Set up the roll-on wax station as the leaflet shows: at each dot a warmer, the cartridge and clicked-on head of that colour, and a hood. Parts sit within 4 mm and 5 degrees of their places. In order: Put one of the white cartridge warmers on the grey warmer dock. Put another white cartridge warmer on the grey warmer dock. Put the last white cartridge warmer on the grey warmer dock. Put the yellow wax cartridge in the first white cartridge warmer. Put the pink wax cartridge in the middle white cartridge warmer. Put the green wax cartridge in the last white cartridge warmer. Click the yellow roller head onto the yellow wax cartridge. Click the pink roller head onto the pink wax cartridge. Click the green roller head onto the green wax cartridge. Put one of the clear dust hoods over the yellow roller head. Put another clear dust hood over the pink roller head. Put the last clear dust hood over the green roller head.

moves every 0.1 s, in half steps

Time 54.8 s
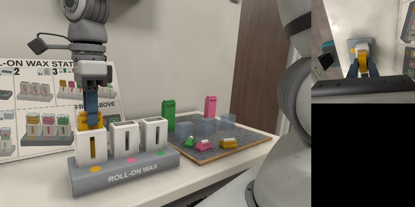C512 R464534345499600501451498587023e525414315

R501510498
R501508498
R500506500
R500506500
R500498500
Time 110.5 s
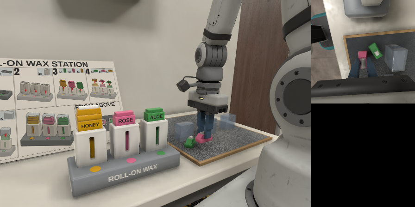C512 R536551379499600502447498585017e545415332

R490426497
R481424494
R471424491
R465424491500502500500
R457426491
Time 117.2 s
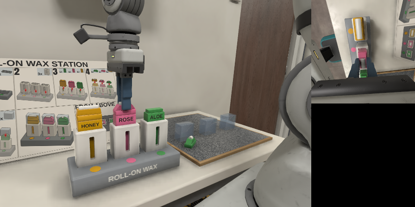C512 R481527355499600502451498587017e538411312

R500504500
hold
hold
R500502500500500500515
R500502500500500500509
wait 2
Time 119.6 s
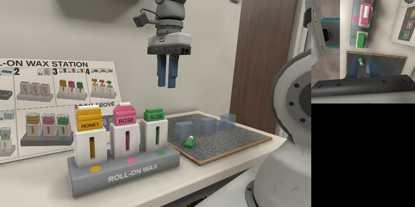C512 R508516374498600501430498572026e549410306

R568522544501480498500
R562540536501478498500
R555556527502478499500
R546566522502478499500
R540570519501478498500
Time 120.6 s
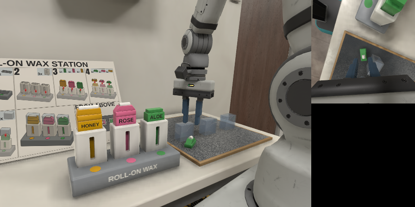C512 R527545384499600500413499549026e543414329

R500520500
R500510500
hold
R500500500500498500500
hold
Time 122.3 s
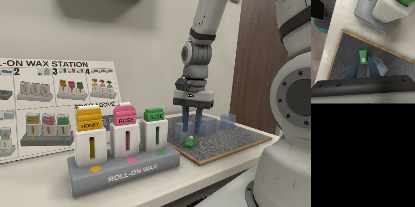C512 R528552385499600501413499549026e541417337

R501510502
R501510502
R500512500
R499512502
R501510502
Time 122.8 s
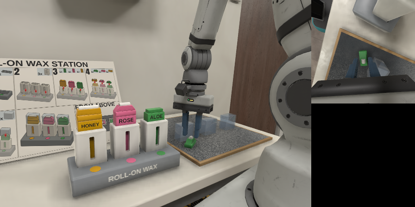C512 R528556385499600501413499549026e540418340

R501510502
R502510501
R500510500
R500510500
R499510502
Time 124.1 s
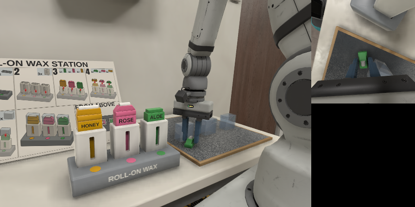C512 R528560386499600501413499549026e539421345

hold
hold
hold
hold
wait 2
R500492500
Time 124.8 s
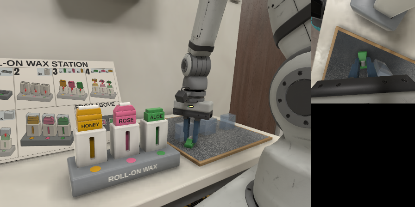C512 R528560386499600501413499549017e539421345

R500484500
R500470500
R500456500
R498438499
R495428496500502500500
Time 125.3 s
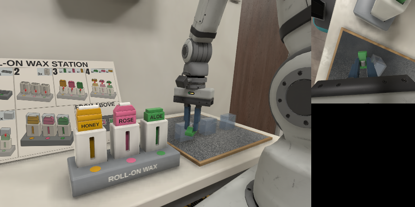C512 R528548386499600501413498549017e542416336

R490420493500510500500
R486414490500520500500
R481412486500528500500
R474416482500532500500
R461426476498532499500
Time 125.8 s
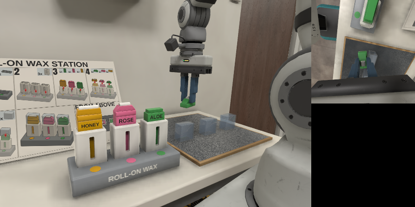C512 R522526382499600502426498567017e547411315

R451438468498532499500
R440462457500532500500
R434484449499530502500
R432500448499528502500
R437508452498526501500
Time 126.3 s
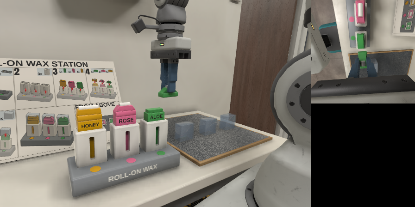C512 R506519369500600502448498585017e549410306

R449516461498516501500
R464522472
R481524486
R493518496
R498510499
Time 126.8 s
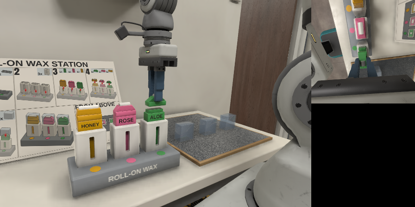C512 R499524364499600501452499587017e546410308

hold
hold
hold
R498502499
R497504497
R497506497
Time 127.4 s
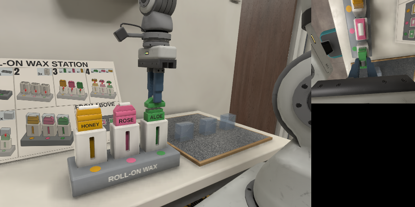C512 R499524364499600501451499587017e546410309

R499506498
R500506500
R500506500
R500504500
R500504500
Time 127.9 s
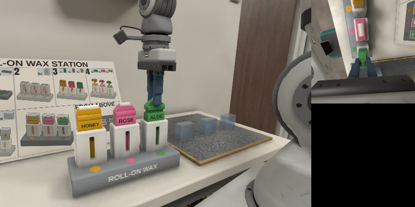C512 R498526364499600501451498587017e545410310

R500504500
R500504500
R500506500
R500508500
R500508500
R501508498
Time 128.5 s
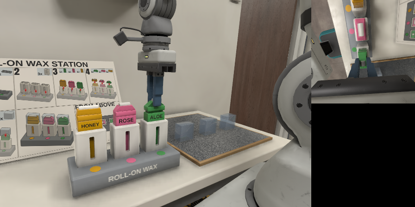C512 R498526364499600501451498587017e544411310

R501510498
R500512500
R500512500500502500500
R501510498
R501510498500500500500
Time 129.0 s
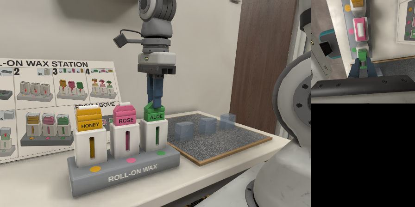C512 R498528364499600502452498588017e544411310

R501510498
R500512500
R500514500
R500516500
R501518498
R501520498
R499500502
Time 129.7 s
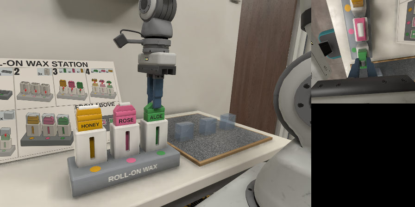C512 R498528364499600502452497588017e544411311

R500500500
hold
hold
hold
hold
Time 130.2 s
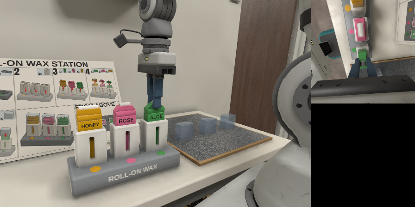C512 R498528364499600502452498588017e544411311

R501498498
R501496498
R500492500
R500492500
R500494500
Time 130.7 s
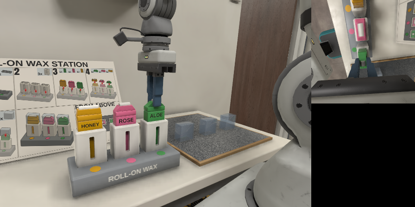C512 R498527364499600502452498588017e545411310

hold
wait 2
R500502500
R500506500
R500508500
R500506500
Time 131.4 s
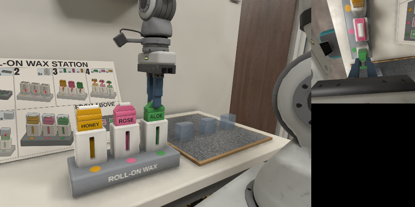C512 R498527364499600502452498588017e544411310

hold
hold
R500502500500500500539
hold
hold
hold
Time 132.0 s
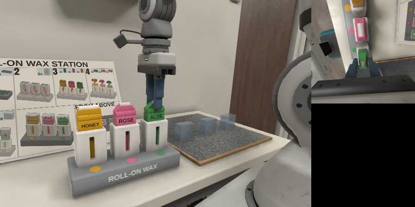C512 R498528364499600502452498588032e544411311

hold
hold
hold
hold
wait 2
R500492500
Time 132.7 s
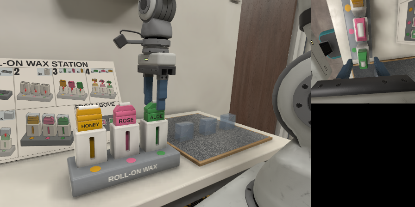C512 R498528364499600502452498588056e544411311

R500482500
R502470501
R505462504
R515454519
R527456535
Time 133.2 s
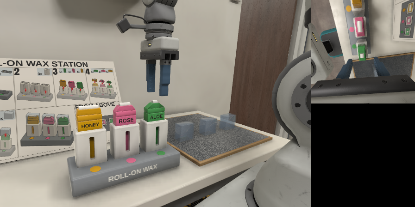C512 R501518366499600502452498588056e548410306

R538472553500498500500
R547494566500496500500
R550512570
R550526570501498498500
R550538563501498498500
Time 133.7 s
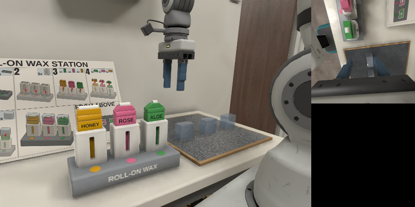C512 R513519384499600501450499587056e546411313

R547548560501496498500
R544552555
R541556552502498499500
R533560543502498501500
R524562530
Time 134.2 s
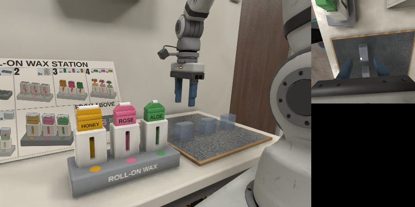C512 R524534397499600501448498585056e543414330

R512556516501498498500
R505548506
R500534500
R501522498
R501510498
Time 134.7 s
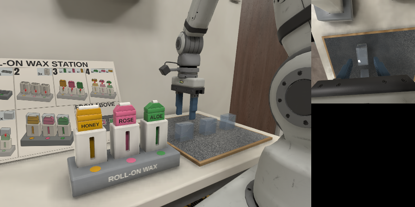C512 R525544398500600501447499585056e541418339

hold
hold
R501504498
R499508498
R499516498
R499522498
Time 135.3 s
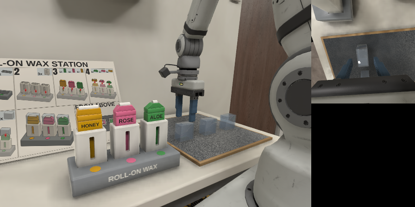C512 R525546398500600501447499585056e540418341

R498528499
R498530499
R498530499
R499528498
R500520500
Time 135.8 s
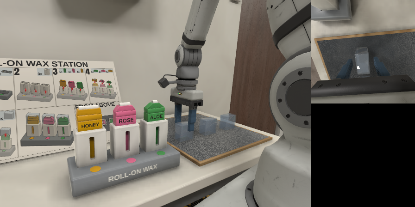C512 R524554398500600501447499585056e538421346

R500510500
R500504500
hold
hold
hold
R500500500500500500495
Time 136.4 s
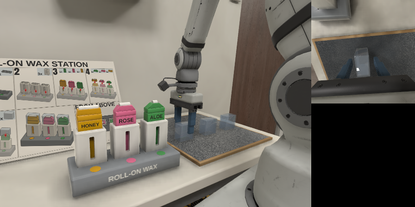C512 R524556398500600501447499585056e538422348

hold
R500500500500500500495
R500498500500500500495
R502498501500500500495
R502500501500500500495
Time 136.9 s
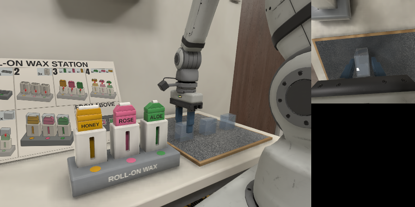C512 R524555398500600501447499585043e538422348

R500500500500500500495
R498500499500500500495
R500500500500500500495
R500500500500500500495
R500500500500500500495
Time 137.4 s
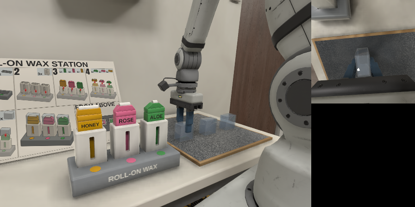C512 R524556398500600501447499585033e538422348

hold
R501500498500500500495
hold
hold
hold
R500490500
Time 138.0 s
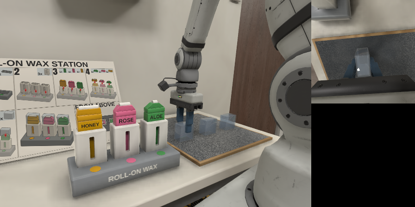C512 R524556398500600501447499585033e538422348

R502480501
R502468499
R502458499
R501442498
R499428498
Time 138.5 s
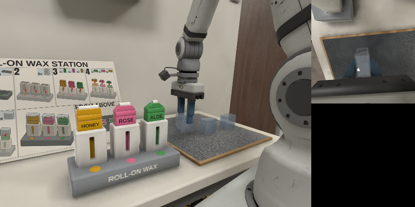C512 R525546397500600501447499585033e540418340

R495418496
R492416493
R488418484
R482418476
R475420472
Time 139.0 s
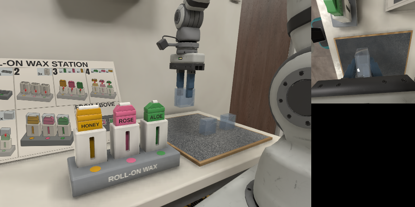C512 R522524394500600502447498585033e545412323

R468426467500502500500
R456442459
R444462450499502502500
R437482445
R433496444498502501500
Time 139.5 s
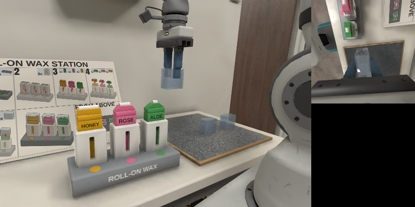C512 R509510382500600502449498586033e547410310

R430500441
R430500441500502500500
R430500441
R430500443499502502500
R430500443
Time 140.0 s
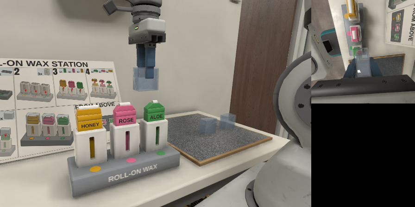C512 R490510367500600502450498587033e547410307

R432500442
R432500442498502501500
R431500444
R432502448
R437504452
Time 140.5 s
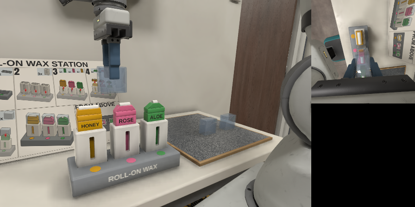C512 R472510351500600502451498587033e542411308

R450510460
R463516470
R480520483
R492518493
hold
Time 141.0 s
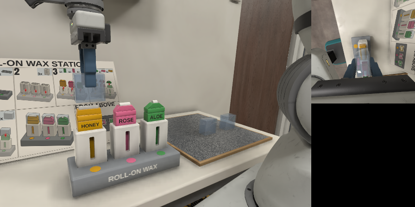C512 R464513344499600501451499587033e536411309

R500502500
R500500500
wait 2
R498504499
R496508501
R496510501502500501500
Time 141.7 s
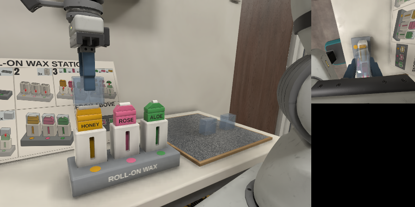C512 R463515344499600501451499587033e535412310

R498510501
R500510500
R502512501
R502512501
R500512500
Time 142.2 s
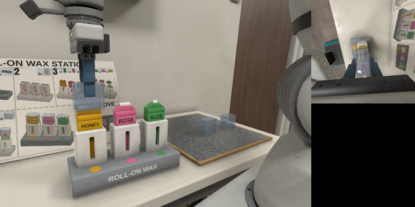C512 R463518345499600502451498587033e534412310

R500512500
R500512500
R500510500
R500510500
R499512502
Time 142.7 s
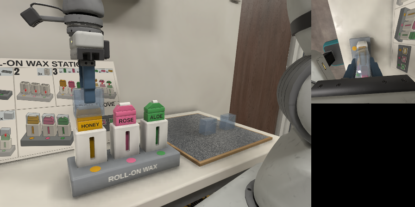C512 R463521345499600502451498587033e532412311

R499512502
R500510500
R501510498
R502512501
R502512501
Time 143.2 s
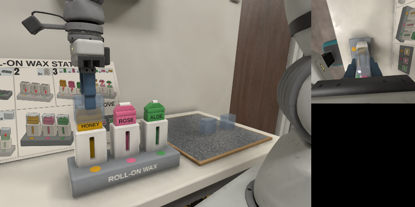C512 R463525345499600502451498587033e530413312

R500510500
R501510498
R501512498
R500510500
R499508502
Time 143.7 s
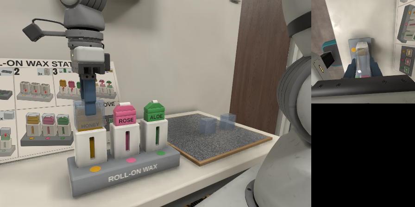C512 R463527345499600502451498587033e529413313

R500506500
R500506500
R498506499
R500500500
hold
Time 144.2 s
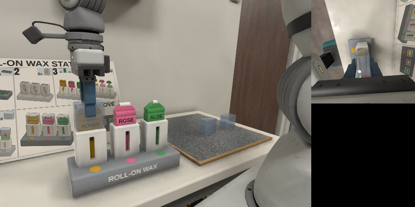C512 R463528345499600502451498587033e528413313

hold
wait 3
R500500500500500500523
hold
hold
hold
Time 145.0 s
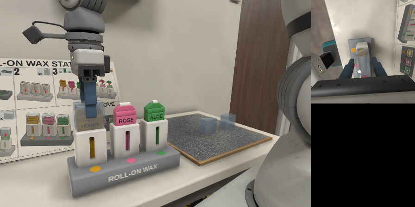C512 R463528345499600502451498587051e528413313

hold
hold
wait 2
R500492500
R500484500
R502470501
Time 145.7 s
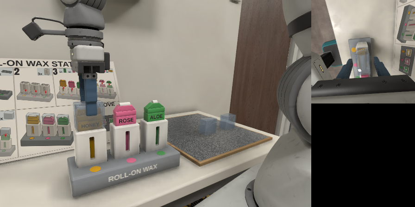C512 R463526345499600502451498587056e529413313

R503460503
R515452513
R532454524
R550470536
R562488544
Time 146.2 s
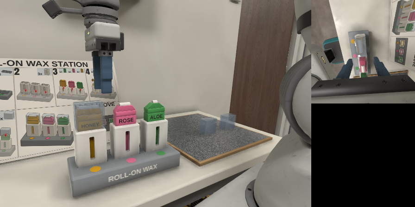C512 R472516351499600502451498587056e538411310

R566498551
R567500554
R567502554501498498500
R566500551
R566500551
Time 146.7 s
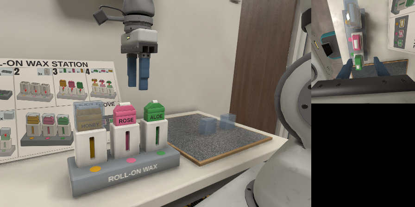C512 R489516365499600502450498587056e544411309

R567498554
R567500554501498498500
R567502554
R567504556
R565506555
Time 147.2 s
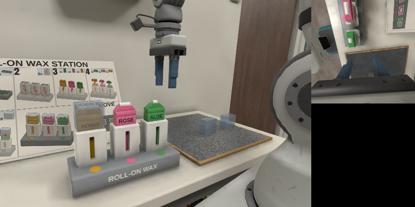C512 R508516379499600501450498586056e546411311

R565514555500498500500
R565520553
R565524555
R563526555502498499500
R563526553
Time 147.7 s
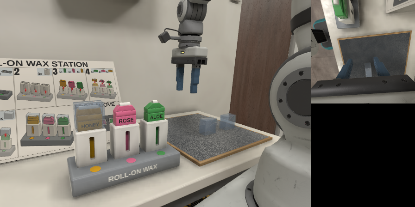C512 R525522394499600501448498586056e546412320

R566528551
R566530551
R564530551501498498500
R563528553
R561530552
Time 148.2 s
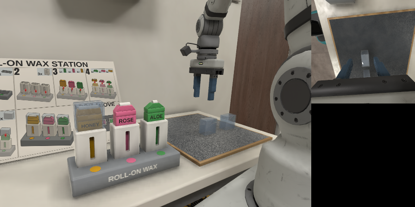C512 R542530407499600501447498585056e548415334

R550542542
R537552530
R521550515
R508542507
R501530502
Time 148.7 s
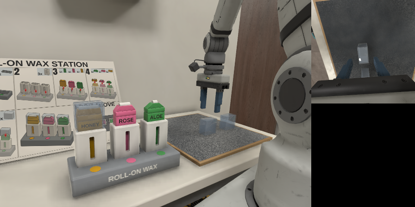C512 R549542413499600501447498585056e550420346

R500522500
hold
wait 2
R500500500
hold
R500504500
